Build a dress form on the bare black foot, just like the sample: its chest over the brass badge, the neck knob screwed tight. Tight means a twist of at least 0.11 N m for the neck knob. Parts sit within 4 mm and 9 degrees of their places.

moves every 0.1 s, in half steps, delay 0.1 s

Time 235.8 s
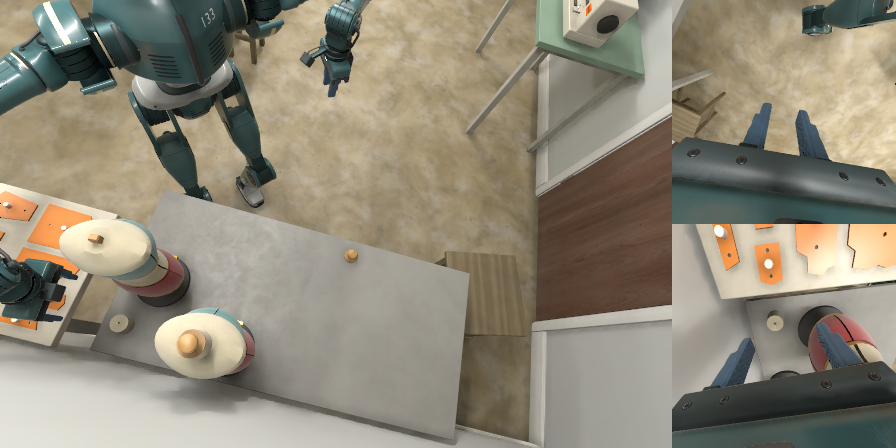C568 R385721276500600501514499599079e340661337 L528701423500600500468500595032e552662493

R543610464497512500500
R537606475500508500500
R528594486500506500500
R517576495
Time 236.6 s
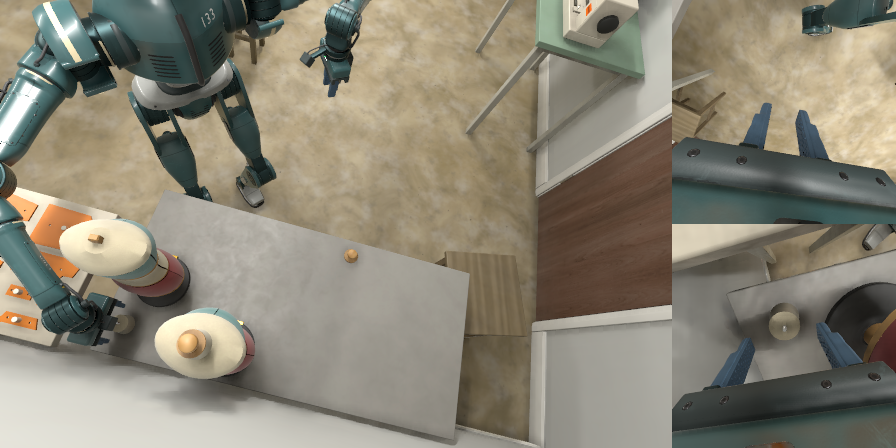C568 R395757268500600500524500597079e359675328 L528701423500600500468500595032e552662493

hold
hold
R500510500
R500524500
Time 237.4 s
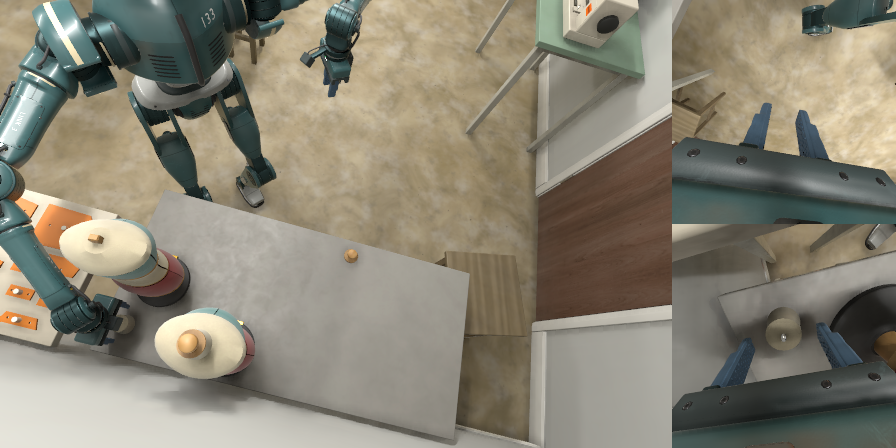C568 R395765268500600500524500597079e362680327 L528701423500600500468500595032e552662493

R501526501
R500514500
hold
hold
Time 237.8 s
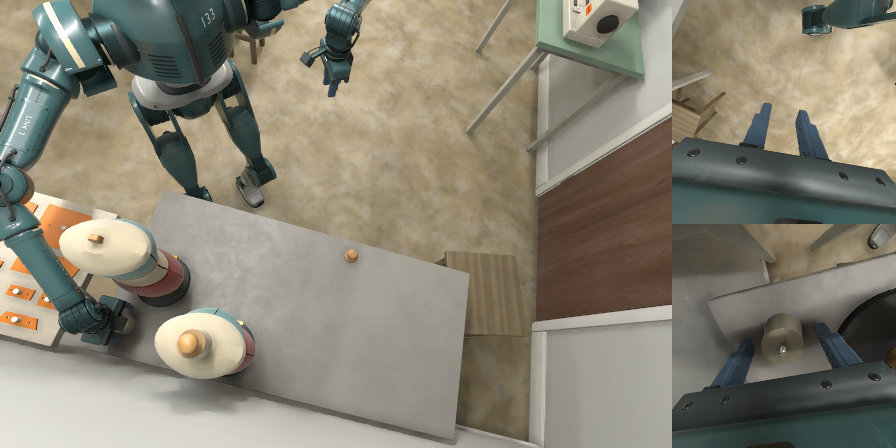C568 R396770268500600500524500597079e363682327 L528701423500600500468500595032e552662493

R500500500500500500460
R499500499500500500460
R500500500500500500460
R500500500500500500466
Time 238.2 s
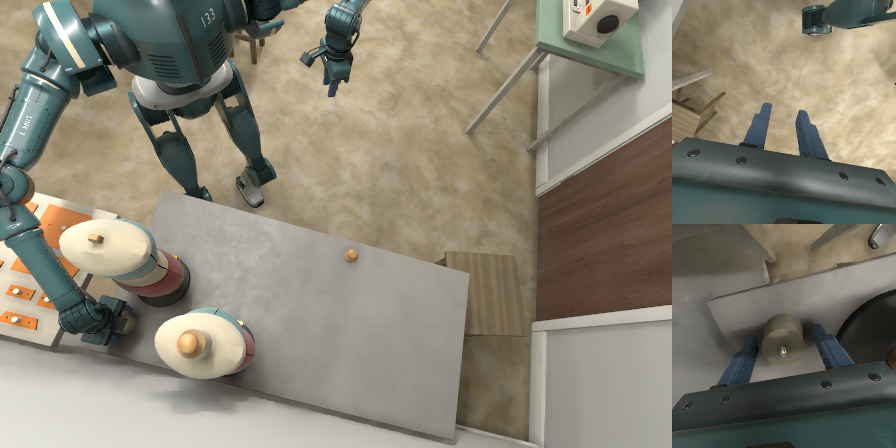C568 R395770268500600500524500597064e363682327 L528701423500600500468500595032e552662493

hold
hold
hold
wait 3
R500488500 L495502488501504504540
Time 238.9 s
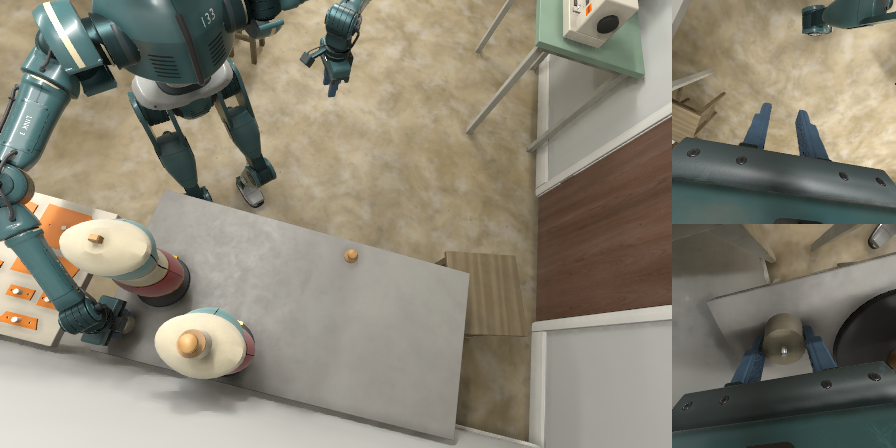C568 R395770268500600500524500597046e363682327 L528701423500600500468500595032e552662493

R500472500e492476500 L489502472501508510540
R499460499 L476504446500516518540
R493450501 L462508424499522525540
R486436505 L444512408498524534540
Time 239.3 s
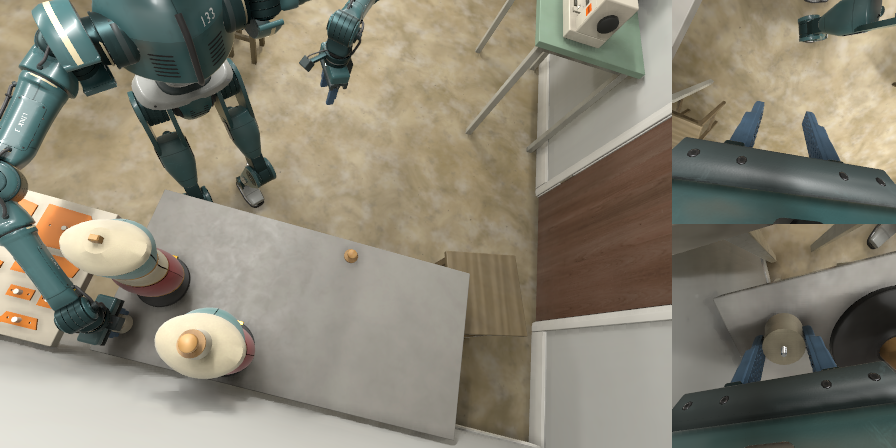C568 R395763268500600500524500597046e360676327 L525701415490600501477497597059e555658482

R480420510 L431514401495524539540
R473406518 L421516399493522541538
R467396526 L414518400492520542500e503504395
R466396533 L409516407492516542500e497512404
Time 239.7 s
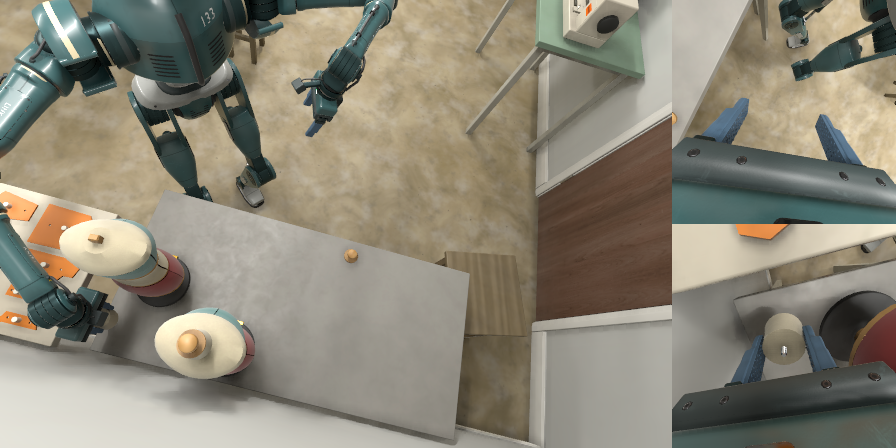C568 R391748270500600500524500597046e352669330 L512704396466594502493496600091e558657465

R465398542 L407514414490514543500e491522409
R469400552 L403510418492510545500
R473404559503502500500 L401506422492506545500
R478408571503504500500 L398504425492504548500
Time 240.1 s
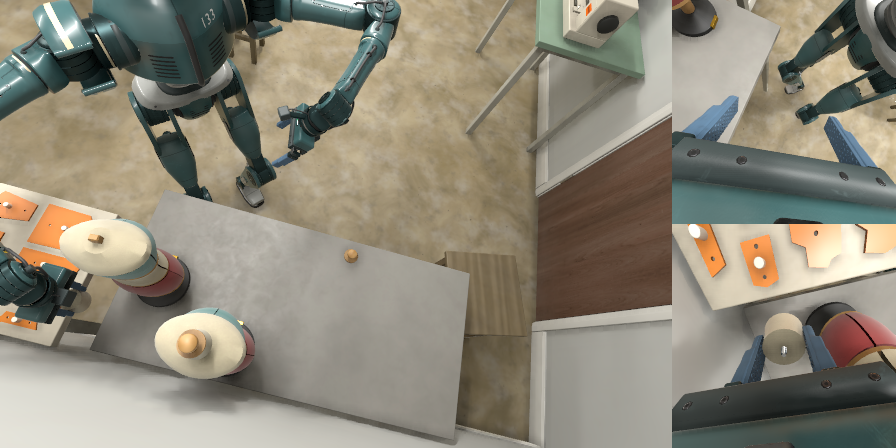C568 R383723281500600499524500597046e334663341 L489707375435576502506502600110e555664440

R484412584 L397504426493502549500e470560425
R498420591501502501500 L397504426494496548500
R512430594 L395502425496494549500
R528444598503502500500 L394498426497490554500e442608444
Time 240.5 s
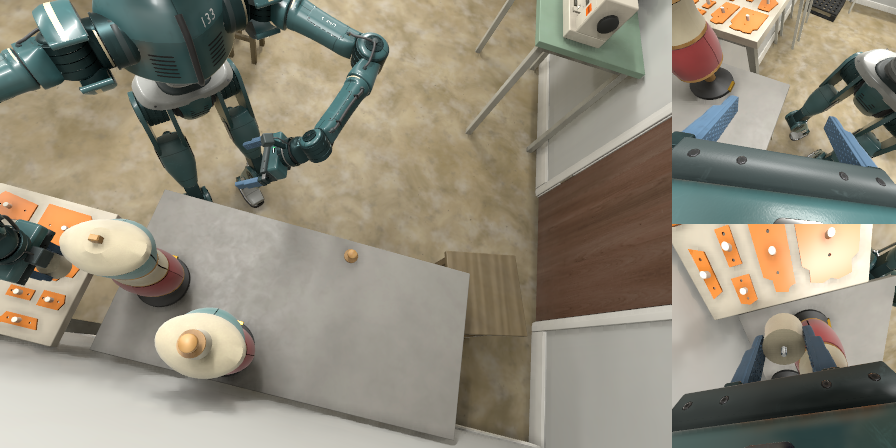C568 R380706296500600499526501597046e327662348 L470708361415553500505508600110e550674427

R544454597 L394494426500486554500e428624455
R560458591 L403494431503482551500e420620467
R575456584503498500500 L413494436504480547500e412610477
R587460567501494499500 L432494445506482540500e417590488
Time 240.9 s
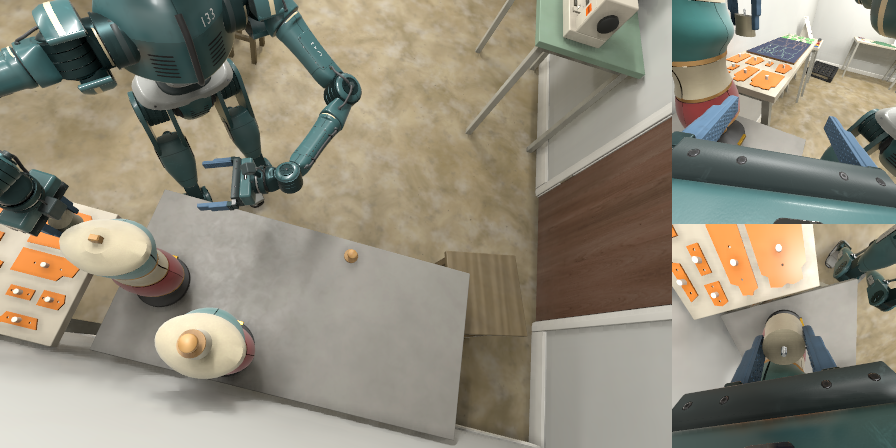C568 R391694319500600500527500596046e327660348 L445708343401513491492507599110e530704415

R597466555501494499500 L447496456507484532500e430568493
R604478536501494499500e574452445 L466498468506488522500
R607488520503494500500e584450447 L480500480504492513500
R596494505501494499500 L492500491
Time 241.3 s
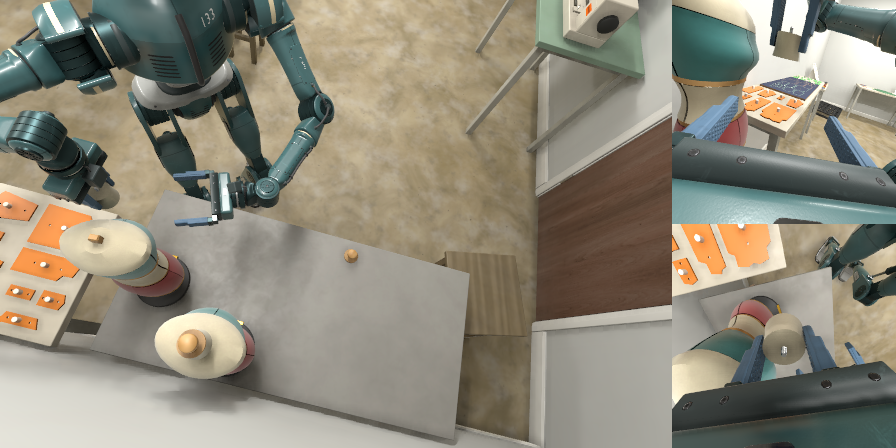C568 R409688329500600500523500597046e337653340 L436707335402494482482500598110e520713413

R581498498
R554500495
R530500495500498500500
R513500496
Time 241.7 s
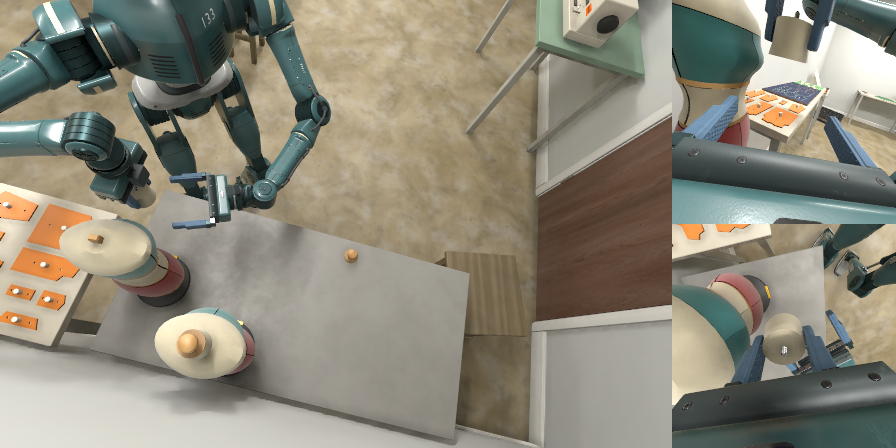C568 R426688329500600501520499598046e353647332 L435707334402492480480499598110e519714413

R504500499
hold
hold
R499490496500508500500 L508500509503502495500
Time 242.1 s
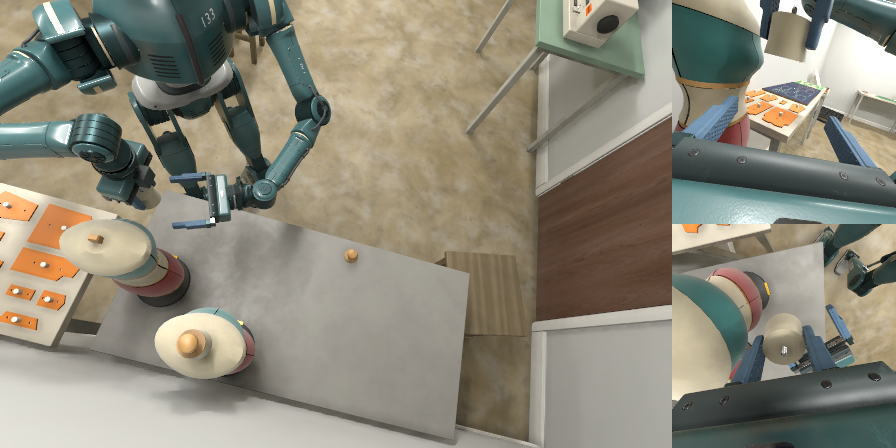C568 R427687329500600500520499598046e354647332 L435707334402492480480499598110e519714413

R495476491500520500500 L521500521508508488500
R491454484500536500500 L545502538516514475500
R487436474500552500500 L568502552521516463500e579426513
R484424461500566500500 L588504566530514452500e593406527
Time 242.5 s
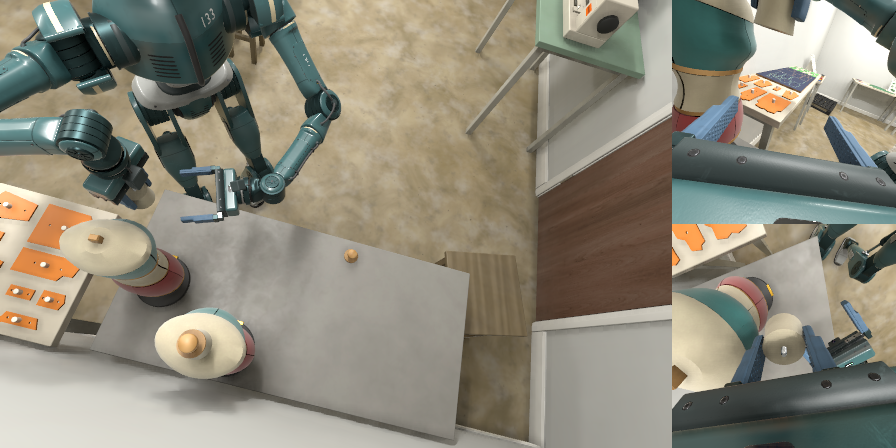C568 R426680326501600501539499592046e354645332 L442707340401507487486493599110e525709414

R479418449500574500500e502464514 L603506574536510447500e590396538
R475422442500576500500e503452519 L610508576539502444500e579396547
R472426436499574501500e506440524 L610508576539494444500e566402553
R474438438499568501500e510442526 L606506574537486448500e553412560
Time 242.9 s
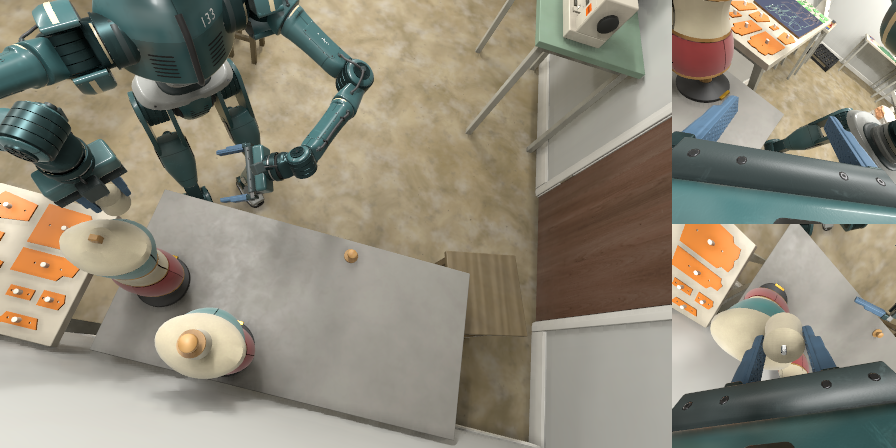C568 R420662313501600501585499552046e354634337 L466709358413550498481470594110e548683426

R476448441499562501500e514450522 L608504576537480448500e544418565
R480470448499550501500e513464518 L608500576535474450500e536424570
R484494458499538501500e507484507 L606498574534470454500e528434574
R489522472499524499500e496504498 L605494578532464455500e521444581
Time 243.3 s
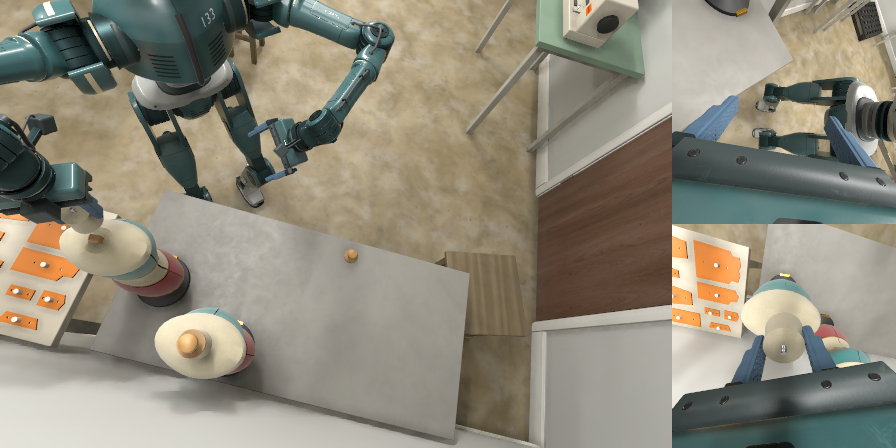C568 R416654302501600500599499516046e357626340 L489709374437578501451459577110e556667442

R492542483500514500500 L604490584531458454500e516452587
R496540493500506500500 L598486589527452455500e509464591
R499528496 L592482595525448456500e504470598
R500514500 L585480598522442459500e498482603
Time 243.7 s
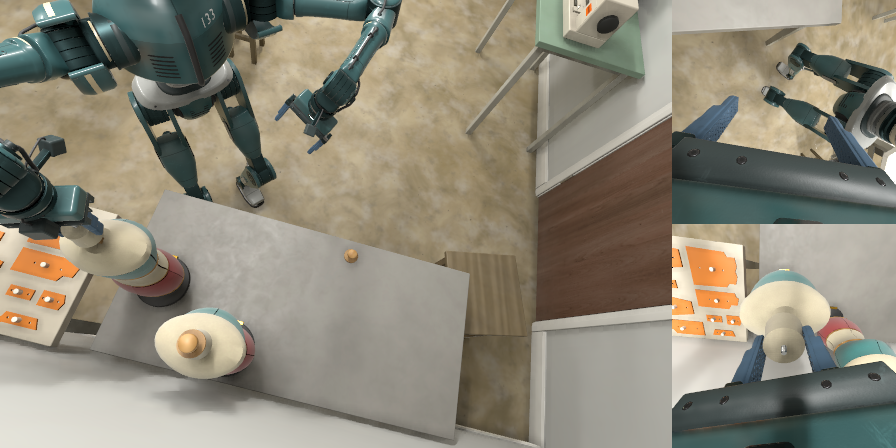C568 R415662300501600500600499509046e355628339 L508706390461592501420466550110e558660457

L578480599519438461500e491494601
R500500500 L563482594515438465500e487504597
L549486588510440469500
L536492573506448476500
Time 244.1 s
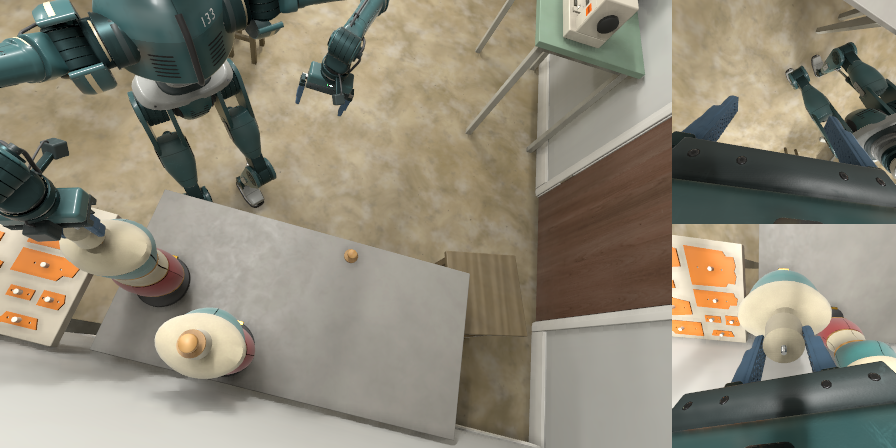C568 R415663300501600500600499509046e355629339 L524702414489599501401489499110e555659483

L525494558504456480500
L516496539502470487500
L509500522500482492500
L504500510
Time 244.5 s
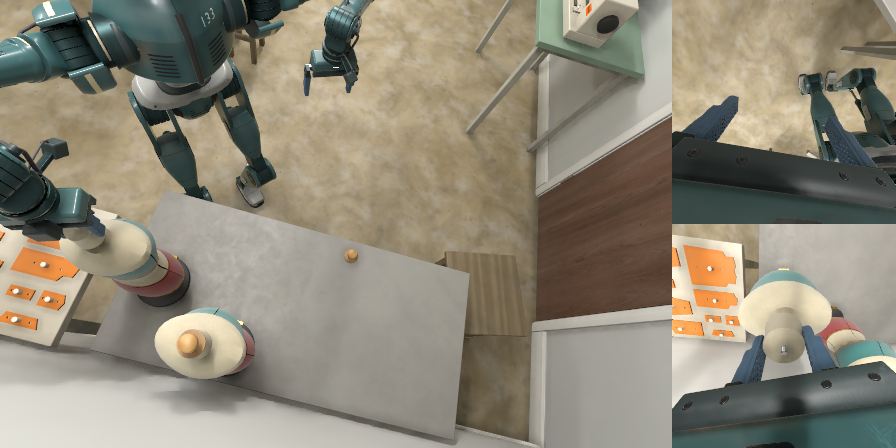C568 R415663300501600500600499509046e355629339 L528701423500600500403500475110e552662492

L503500503501498499500
hold
L500500500500500500500
hold
R501502499
R504504499501500501500
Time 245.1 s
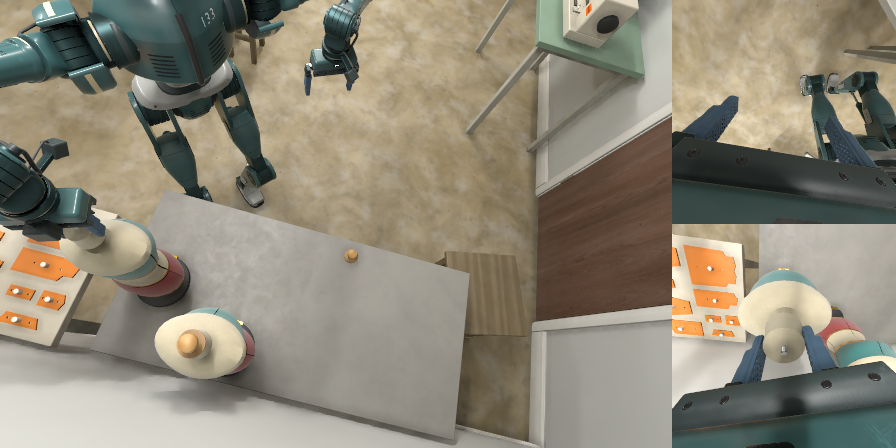C568 R415663300501600500600499509046e355629339 L528701423500600501403501474110e552662493

R504508499
R501510499
R500510500
R500512500
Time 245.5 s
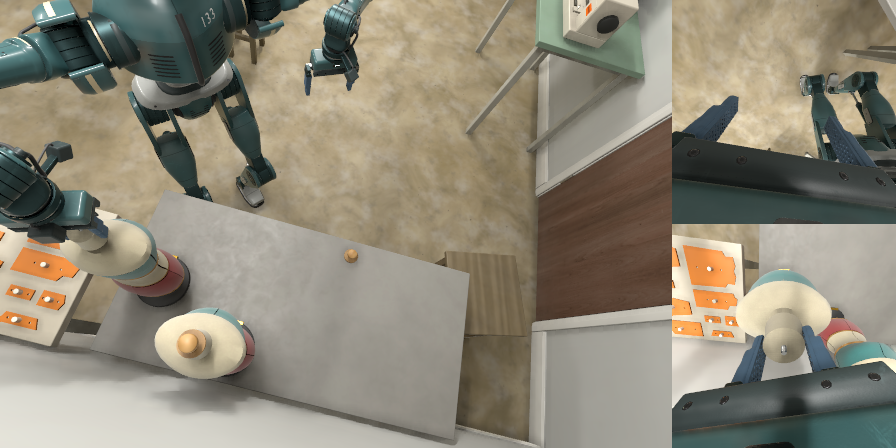C568 R416664299500600500600500509046e355629339 L528701423500600501403501474110e552662493

R501512499
R501512499
R501512499
R500510500
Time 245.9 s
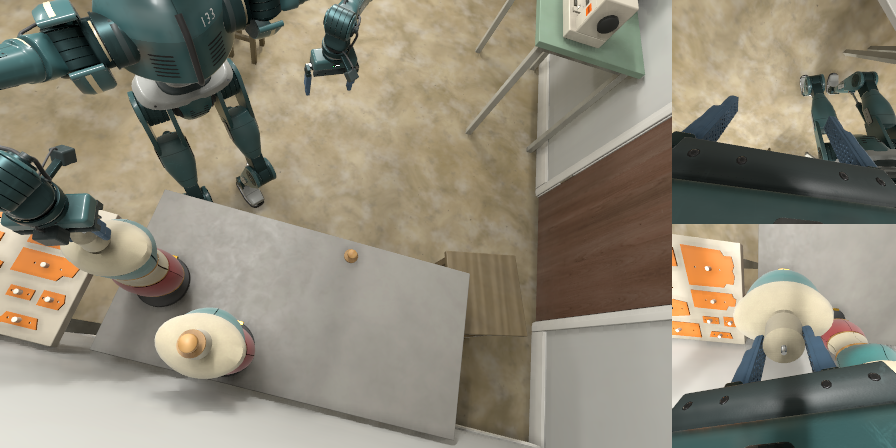C568 R416667299500600501600500509046e355630338 L528701423500600501403501474110e552662493

R500510500
R500512500
hold
R500502500500500500516
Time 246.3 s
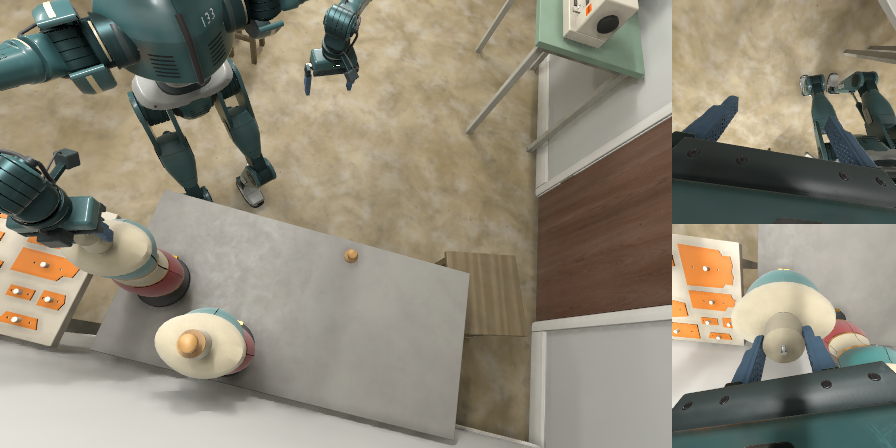C568 R416669299500600501600500509046e354631338 L528701423500600501403501474110e552662493

hold
hold
hold
hold
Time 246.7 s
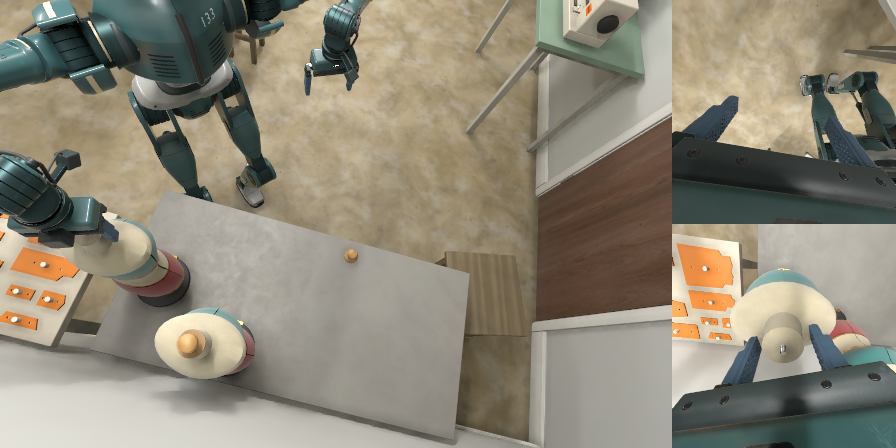C568 R416669299500600501600500509062e354631338 L528701423500600501403501474110e552662493

hold
hold
R500486500 L509508498500496500460
R501470499 L520520493500492500460
R501446501 L539538484500484500460
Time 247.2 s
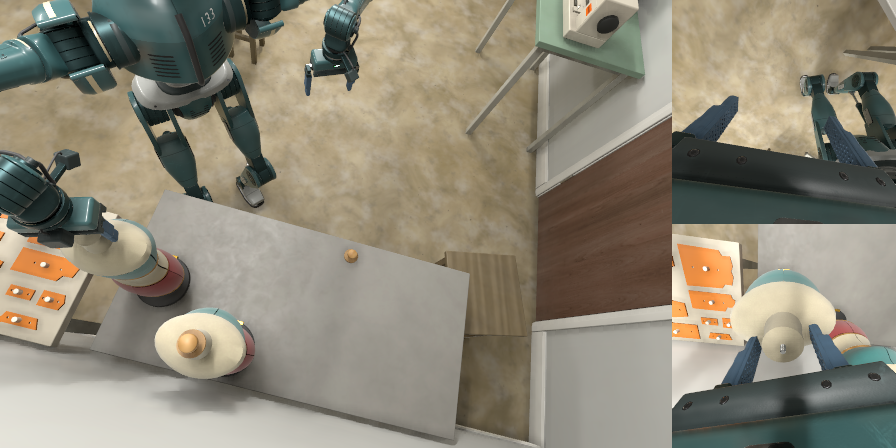C568 R416668299500600501600500509062e354631338 L529702423501600501404501473107e552662493

R498430504500502500500 L557552476500478500460
R497436511500504500500 L571564471500472500500
R495458521499508501500 L580572469500468500500
R491492535499516501500 L581576468499468499500
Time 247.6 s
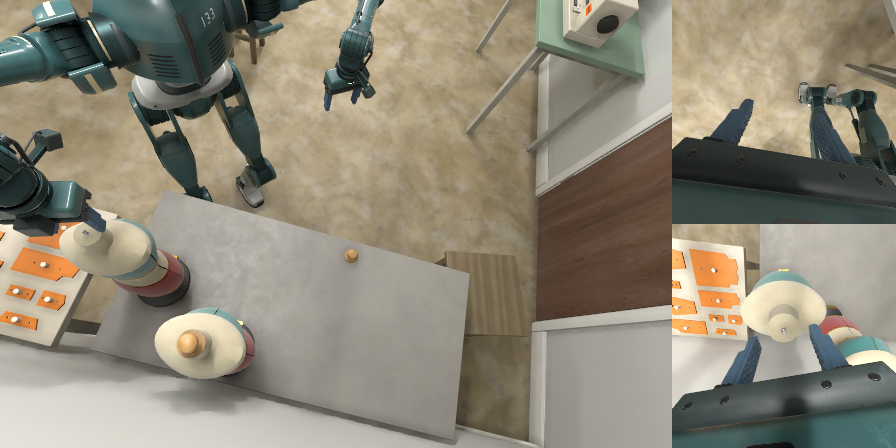C568 R416654301501600500600499507062e357626340 L543715418500600501411500455066e553664491

R486522550500522500500 L583578466499468499500
R478552562501530499500e444522518 L584578465499466499500
R473574569501536499500 L586578464499466499500e513504454
R471584569501540501500 L585576467499468499500e514502447
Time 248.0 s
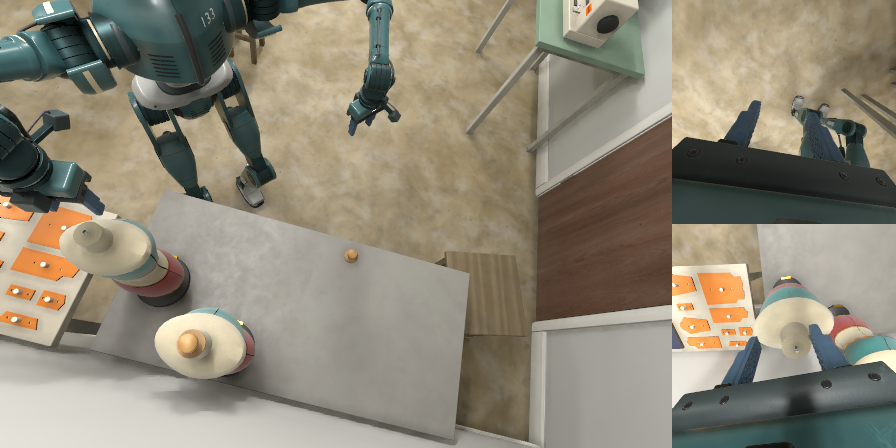C568 R413659311500600500600500491062e349628343 L559729411500600501422500437058e555666486

R469588568501542501500 L582574469499468499500
R466594570501544499500 L580576469499468499500
R465594569501544499500 L571570469499470499500
R467590565501542501500 L561558472499476499500
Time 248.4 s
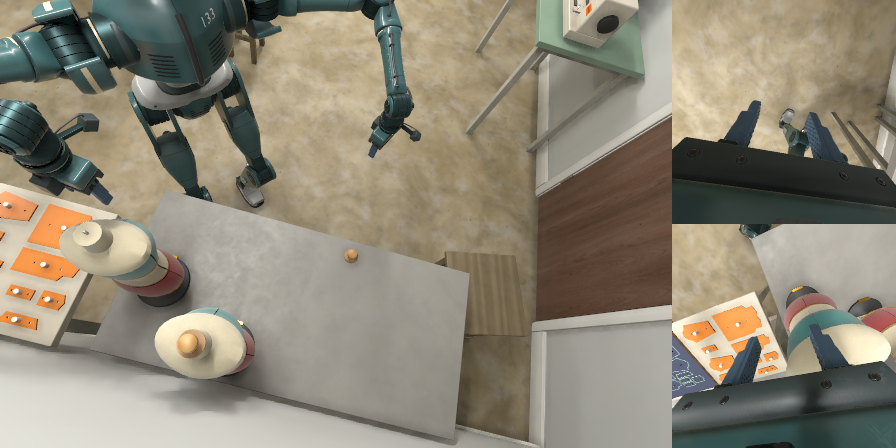C568 R406678326500600500592499461062e335639346 L577746405500600501440501420058e558668474

R473580557501538501500 L548544479499480499500
R479564546500532500500 L532528485499486499500
R482550534501524499500 L519518491499492499500
R486534523503516500500 L509508495
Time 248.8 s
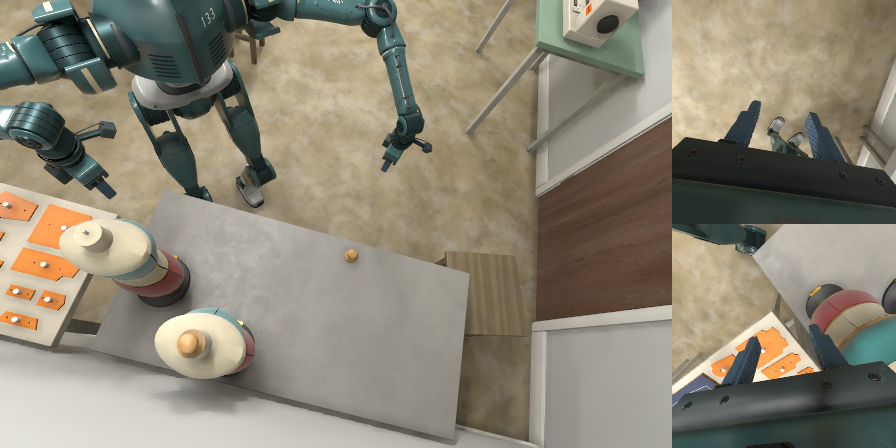C568 R400696338500600499577499437062e326653350 L587756401500600501452501412058e558672463

R491520514501510501500
R495508507
R500502503500502500500
R500500500
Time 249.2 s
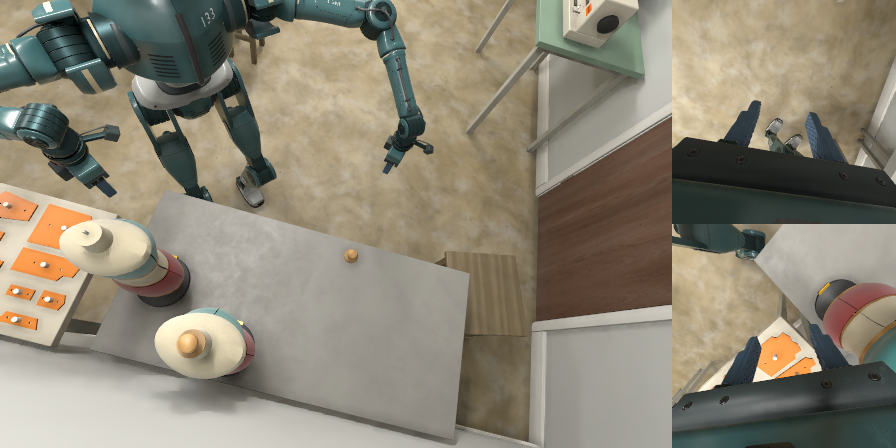C568 R397701342500600500572500430062e324658352 L588757400500600500454500411058e558673462

hold
B500500499
B500501492
B501503480
B502506465
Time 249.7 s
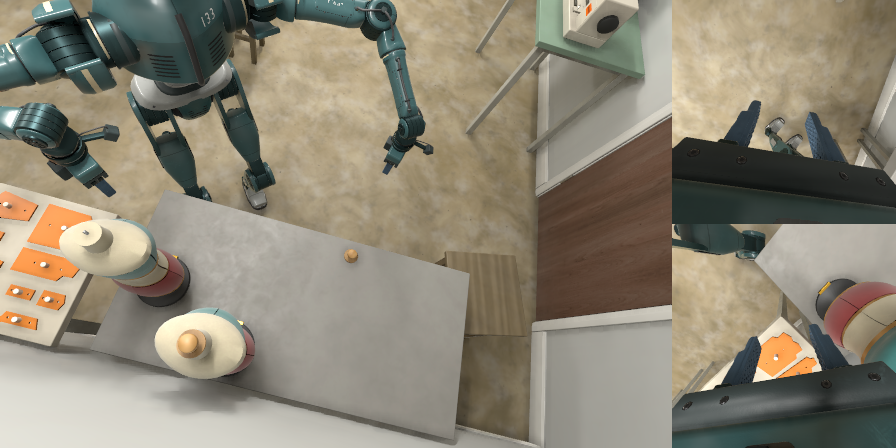C568 R396701342500600500570500429062e322658355 L588757398500600500452500412058e559672459

B503508452
B503510441
B504510434
B504511429
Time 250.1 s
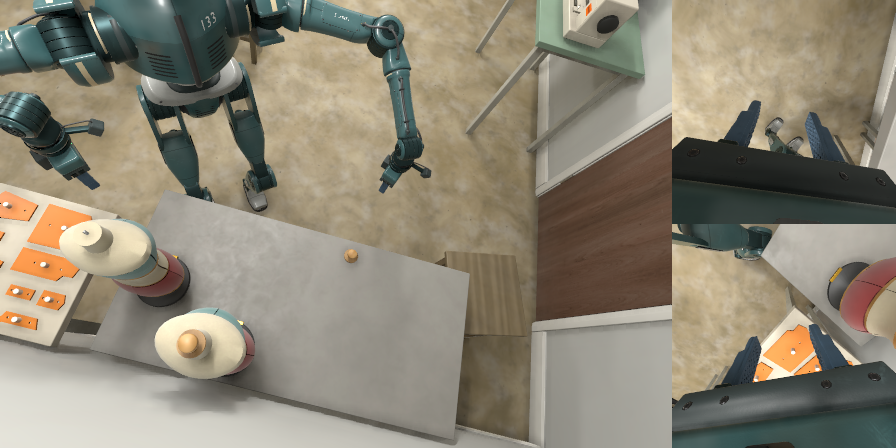C568 R385701349500600500558500419062e313658375 L583757374500600500439500421058e564673437

B504511428
B504512429
B504511432
B503509439
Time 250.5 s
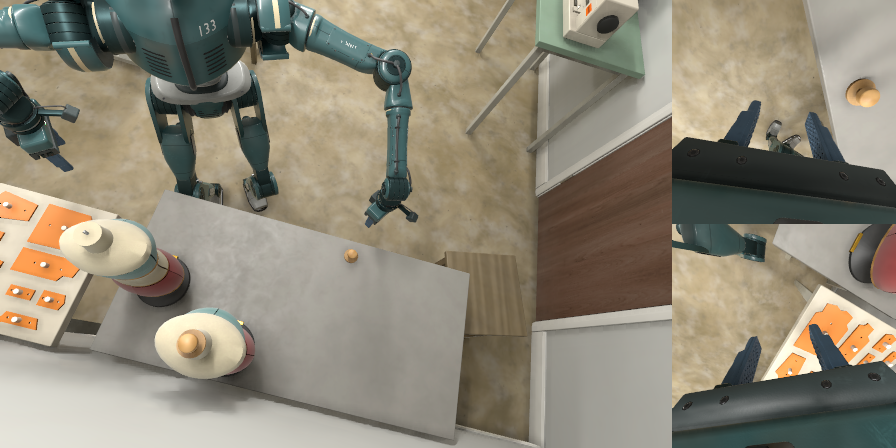C568 R371701361500600500539500408062e306658401 L570757342500600500424500436058e565673408

B503507451
B502506463
B501504476
L500500500500500500500
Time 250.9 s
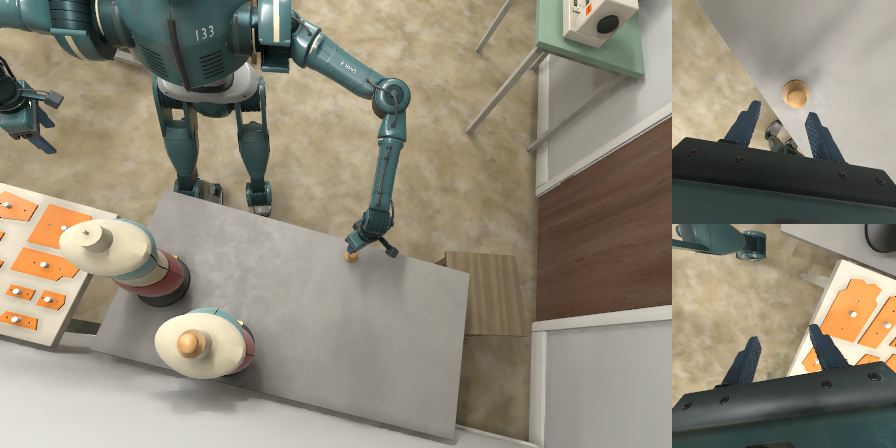C568 R363701370500600500526500403062e305658416 L558757324500600500415501447058e563673392

hold
hold
hold
hold
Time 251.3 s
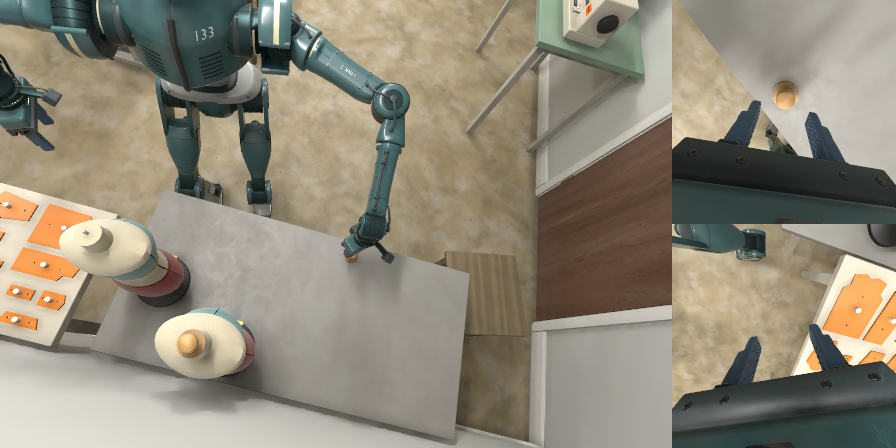C568 R363701370500600500526500403062e305658416 L557757323500600500415501447058e563672392

L500510500
L500524500
L499536499
L499542499
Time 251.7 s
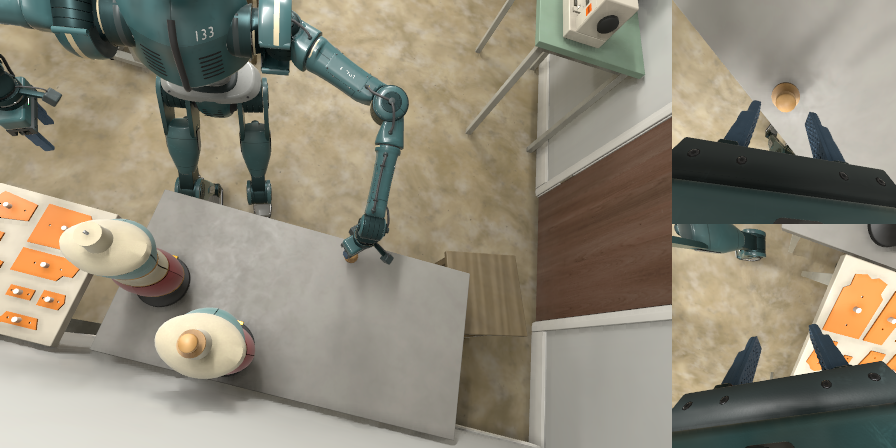C568 R363701370500600500525500403062e305658417 L557762323500600500415501447058e562674391

L500542500
L500536500
L500526500
L501516499
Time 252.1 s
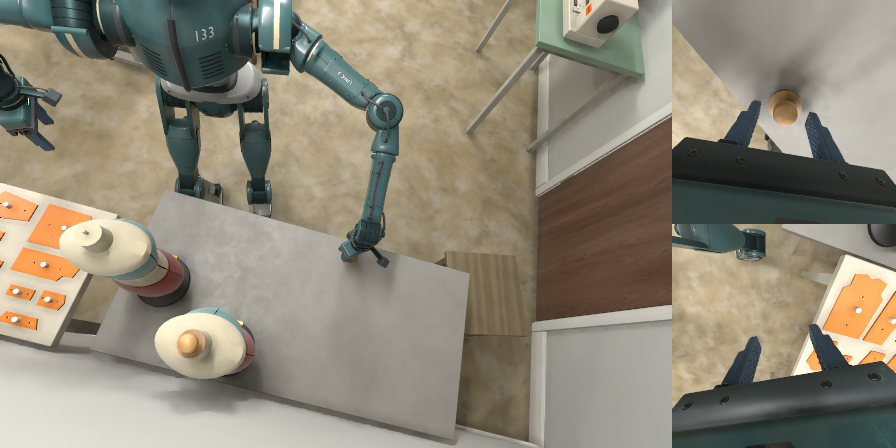C568 R363701370500600500525500403062e305658417 L557770323500600501415501447058e560678389

L499508499
hold
hold
L501498501500502500460
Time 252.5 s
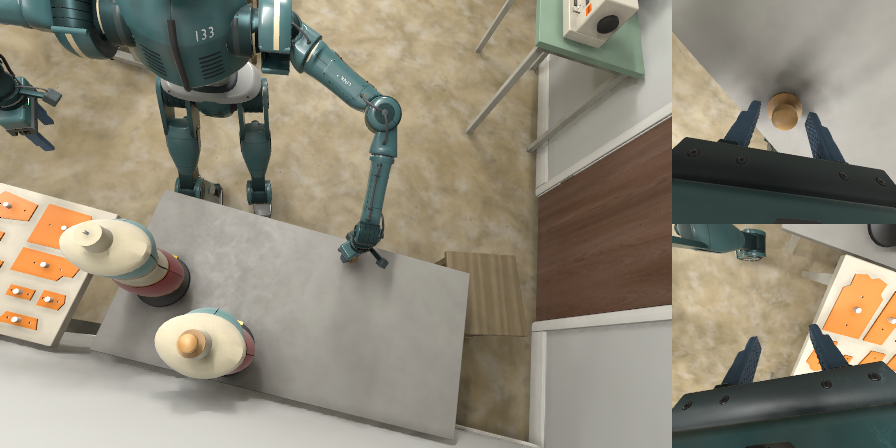C568 R363701370500600500525500403062e305658417 L557771323500600500415501447058e560679388

L501498501500502500460
L500500500500500500460
L499500499500500500467
hold
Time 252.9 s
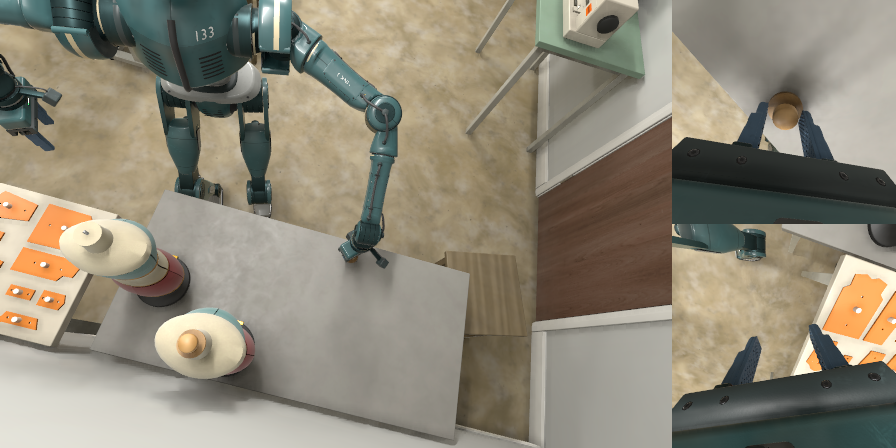C568 R363701370500600500525500403062e305658417 L557770323500600500415501448036e560679389

hold
hold
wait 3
L501486501
L500470500
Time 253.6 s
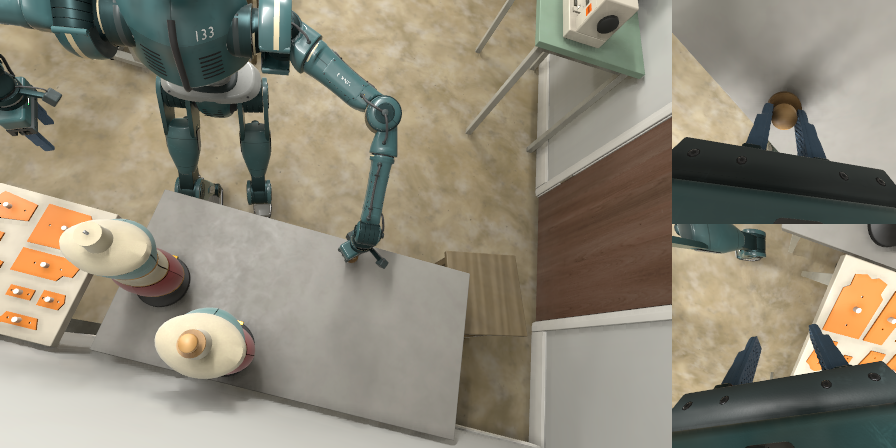C568 R363701370500600500525500403062e305658417 L557770323500600500414501448028e560678389

L497456500
L494444503
L481426509e517460522
L469414514500502500500
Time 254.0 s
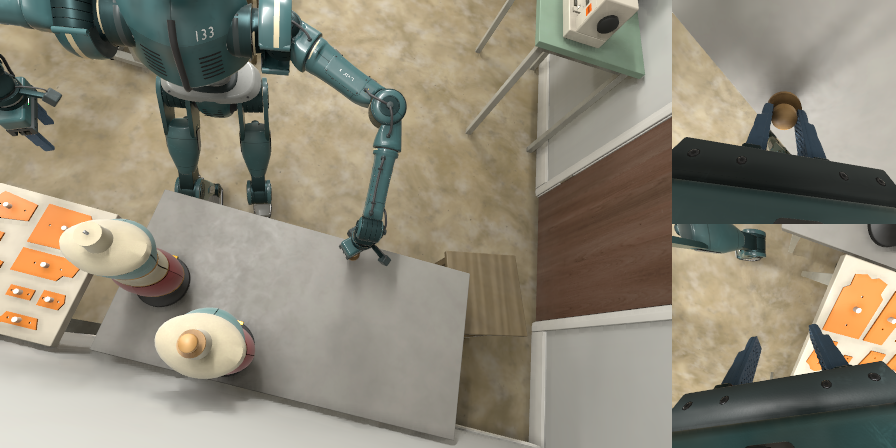C568 R363701370500600500525500403062e305658417 L556762323500600500414500448028e562675391

L461422519
L461440519503504500500
L469460514
L480476507
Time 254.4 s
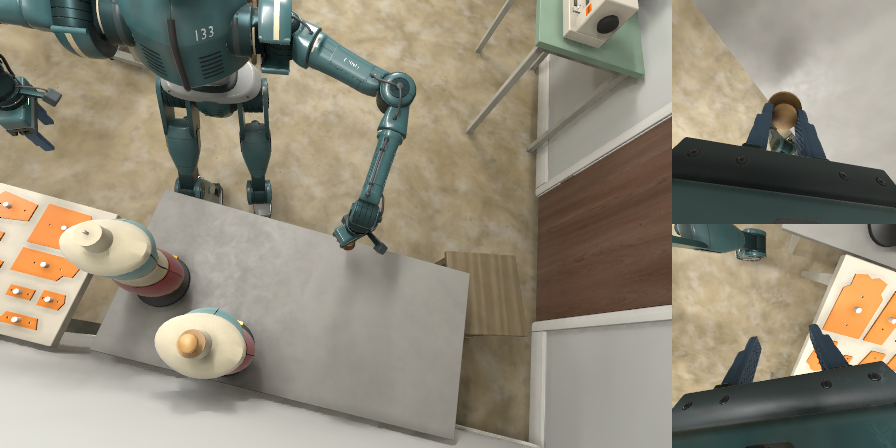C568 R363701370500600500525500403062e305658417 L548744327501600500413501450028e566667397

L490490504
hold
hold
hold
B500499493
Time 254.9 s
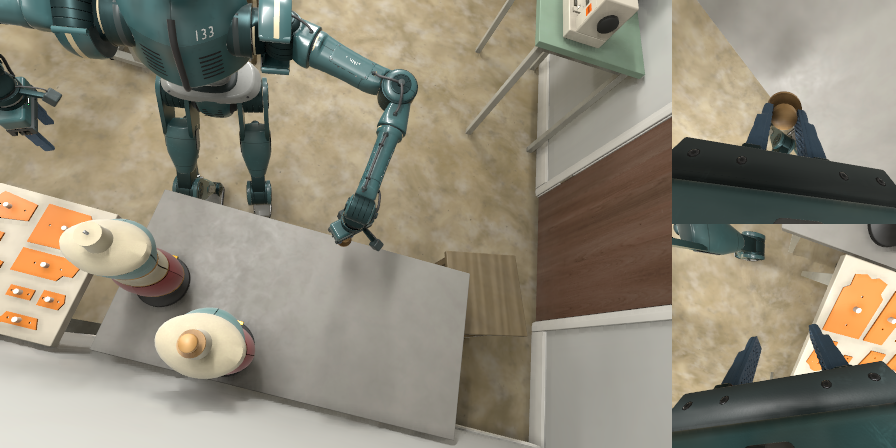C568 R363701370500600500525500403062e305658417 L546742328501600501413501450028e566667397

B500496479
B500494464
B499492451
B499490441
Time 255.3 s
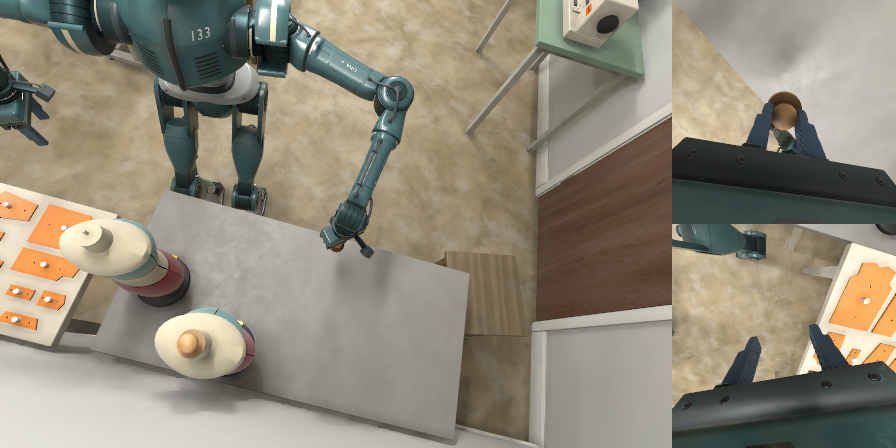C568 R356701376500600500518500402062e301658430 L535742320501600501410501457028e559667385

B499488434
B499488429
B499488427
B499488430
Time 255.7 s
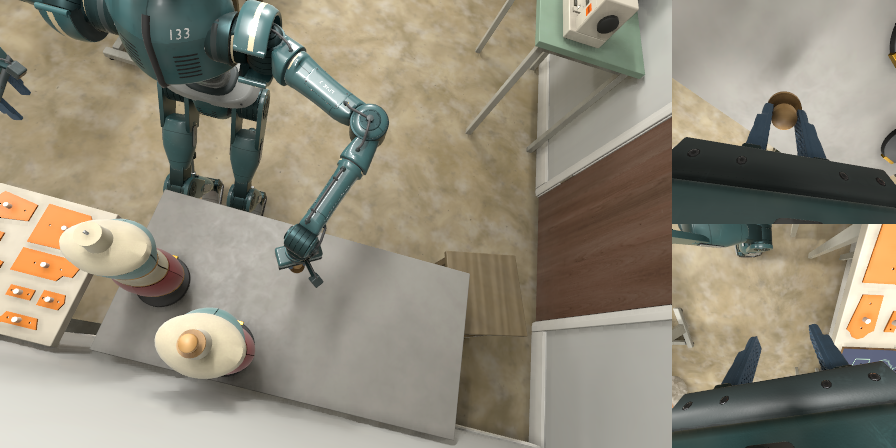C568 R341701392500600500500500400062e297658452 L507742305501600501404501474028e544667367

B499489435
B499491444
L501500501499500501500 B499492455
B499494467
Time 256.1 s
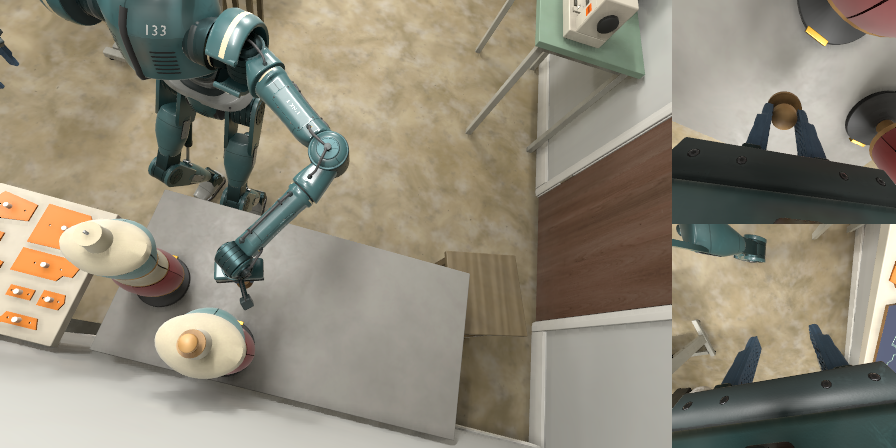C568 R328701415500600500479500402062e297658485 L471742294501600500400501495028e519667346

L500500500 B500497482
hold
hold
hold
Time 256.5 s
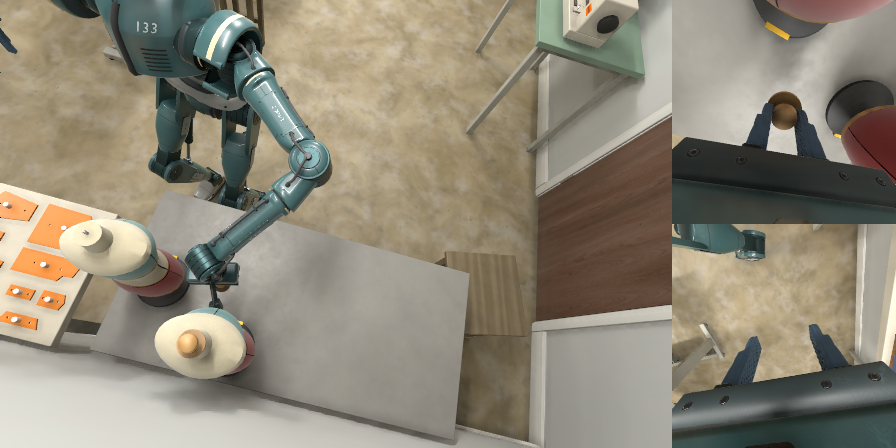C568 R325701420500600500474500403062e298658489 L463742293501600500400501500028e515667343

hold
hold
hold
R502496485499500496518 L497484500
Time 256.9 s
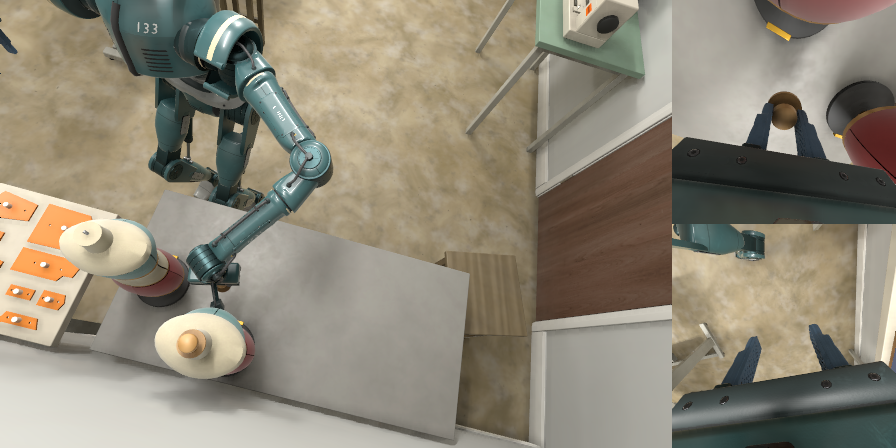C568 R325701420500600500474500403062e298658489 L463742293500600500400500500028e515667343

R506490468496500493500 L494462503
R513482443494500487500 L490432504500502500500
R523476418488498481500e490456444 L488406505500504500500
R532474404486498478500e492456434 L488390508500504500500
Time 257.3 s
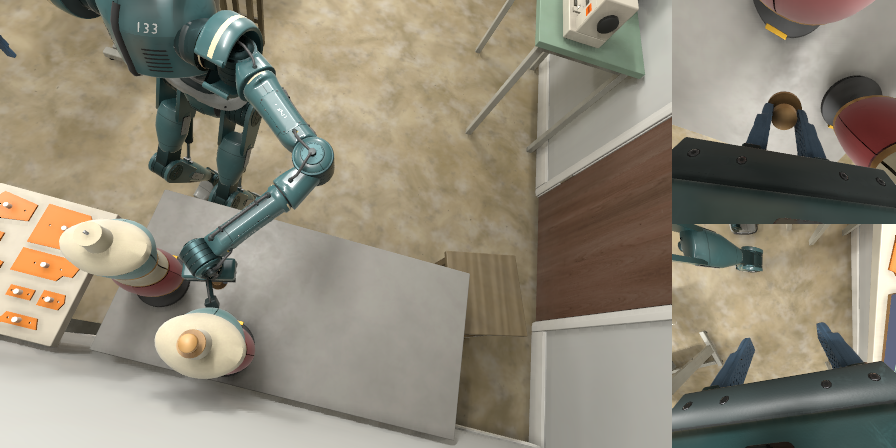C568 R329697408510599495475498403080e297650480 L461728294500600499400500501028e517664344

R540472400486498475500e497456430 L485382510501504499500
R544472399484500476500e501458429 L481376512501504499500
R550474399484500476500 L477378510500504500500
R555476403483500475500 L470380508500504500500
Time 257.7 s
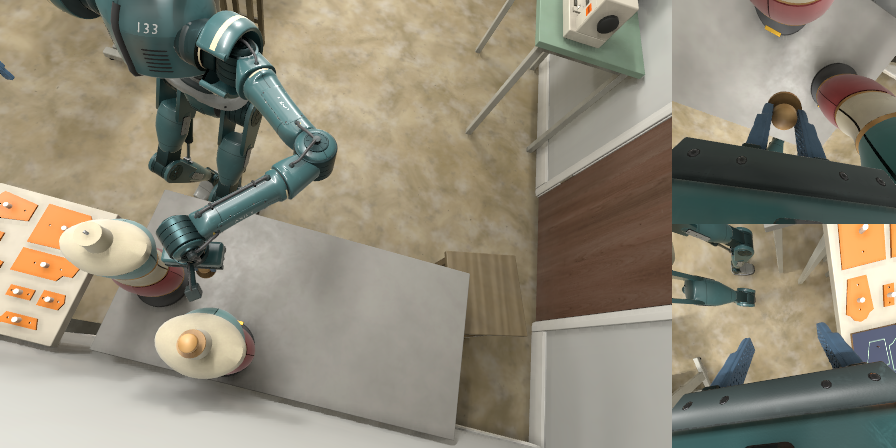C568 R338692386527595486475493404080e297641464 L457701296500600499400500504028e515657344

R559476407483500475500 L463380509501504499500e463454485
R560476409483500475500 L456384507501504499500e451444484
R562476407485500474500 L449386508500504500500
R566476406486502472500 L440394508500504500500e436438488
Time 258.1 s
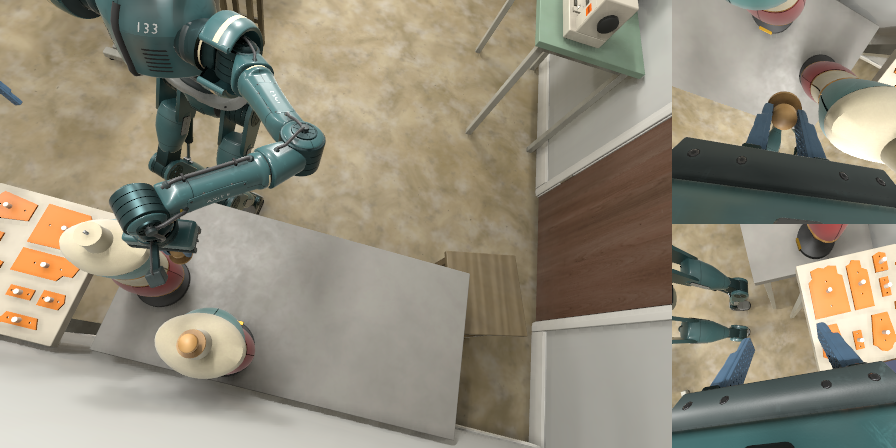C568 R350687369542588477473487404080e298638453 L449679297501600500400501507028e508649341

R568476408486502472500 L430402506500504500500e428418500
R570476411486502472500 L423406507500504500500e419408511
R573476413485504471500 L419408508500504500500e411414518
R573472416485506471500 L422422505499504501500e411438515
